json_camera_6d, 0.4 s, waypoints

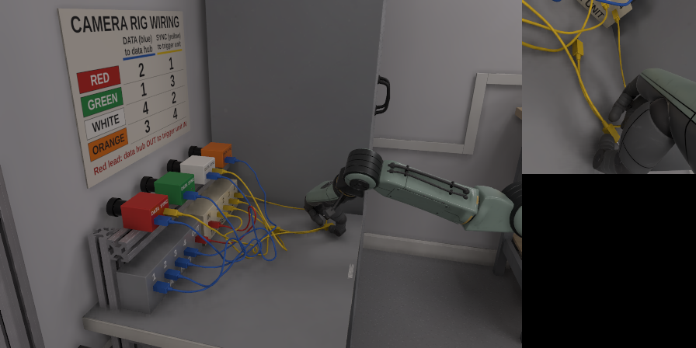R 171 139 1056, 22 79 57, -59 -36 72, 12, tips 23 35 129, 23 78 130, 8 53 89, -13 49 80. Camera 512, 0 -93 -36
{"arm": {"position": [0.171, 0.139, 1.056], "rotation": [-0.775, 0.494, -0.395, -0.594, -0.356, 0.721], "gripper": 0.012, "thumb": [0.023, 0.035, 0.129], "index": [0.023, 0.078, 0.130], "middle": [0.008, 0.053, 0.089], "ring": [-0.013, 0.049, 0.080]}}

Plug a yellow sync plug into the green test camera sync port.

{"arm": {"position": [0.173, 0.136, 1.058], "rotation": [-0.775, 0.493, -0.395, -0.594, -0.356, 0.721], "gripper": 0.009, "thumb": [0.023, 0.038, 0.129], "index": [0.023, 0.075, 0.130], "middle": [0.008, 0.052, 0.089], "ring": [-0.014, 0.048, 0.079]}}
